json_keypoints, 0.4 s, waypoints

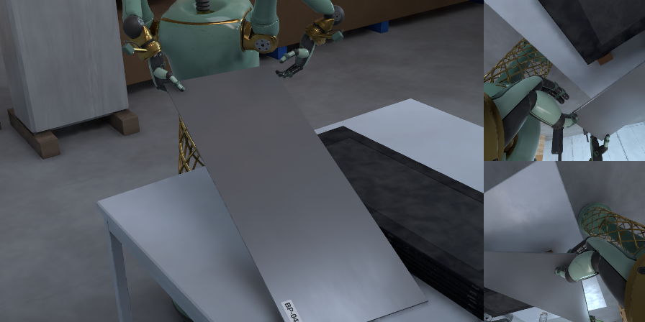R 423 31 274, 35 87 -34, -30 -24 -92, 0, tips 13 34 103, 18 43 106, 6 44 104. L 242 262 281, 72 -69 -12, 33 18 93, 32, tips 13 -19 104, 18 -62 105, 4 -64 105. Camera 1995 542 904, -87 -20 -45, -20 98 -4
{"right": {"points": [381.5, -73.9, 314.6, 426.5, 33.3, 283.2, 420.5, 28.6, 264.7], "thumb": [13.1, 33.6, 103.3], "index": [18.0, 43.2, 105.8], "middle": [6.1, 44.1, 104.5]}, "left": {"points": [156.3, 344.8, 295.0, 250.7, 267.0, 305.2, 233.9, 257.5, 257.2], "thumb": [13.1, -18.6, 103.7], "index": [17.7, -62.1, 104.7], "middle": [3.5, -63.8, 104.8]}}

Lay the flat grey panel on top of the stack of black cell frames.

{"right": {"points": [381.4, -73.8, 315.9, 426.2, 33.5, 284.8, 420.2, 28.8, 266.3], "thumb": [16.2, 65.7, 83.3], "index": [14.0, 12.5, 84.9], "middle": [4.0, 32.2, 97.5]}, "left": {"points": [199.5, 301.5, 288.1, 294.4, 224.1, 299.4, 276.9, 214.1, 249.3], "thumb": [12.2, -15.6, 104.6], "index": [17.7, -62.1, 105.7], "middle": [3.5, -62.3, 105.7]}}
